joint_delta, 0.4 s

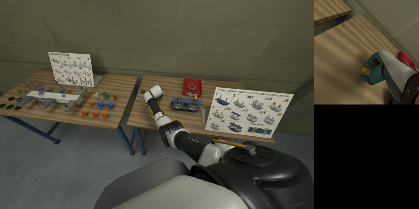R joints 37 -2 50 -23 -55 37, 636 -257 17, -1 0 -100, 88 -47 0, 19, tips 15 23 125, 15 70 125, 6 44 74, -10 40 66, -21 39 60. Torso joints 443. Base. Head -22 50. Camera 64 -32 692, 59 -24 -77, -37 -93 0

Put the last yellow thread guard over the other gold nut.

R499499500499501501493t500506499i500496500m500500500r500501499l500500500 B500500500
